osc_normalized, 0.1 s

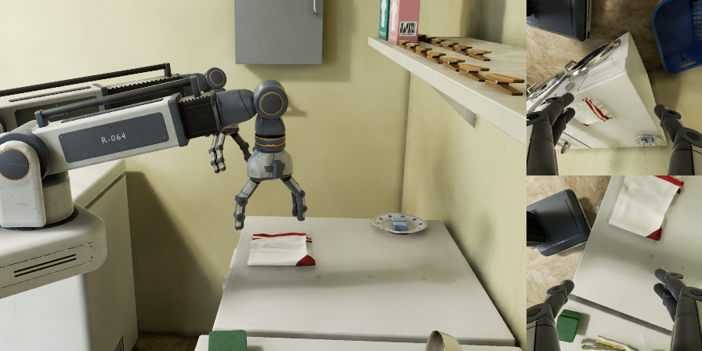R 418 -440 165, 6 7 -100, 95 -31 3, 112, tips 0 -66 146, 12 64 147, -12 64 147. L 644 -33 151, -3 -42 -90, 97 19 -12, 112, tips 0 65 146, 12 -64 147, -12 -64 147. Camera -296 -1256 575, 62 73 -28, 76 -65 -1

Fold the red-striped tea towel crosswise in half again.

done
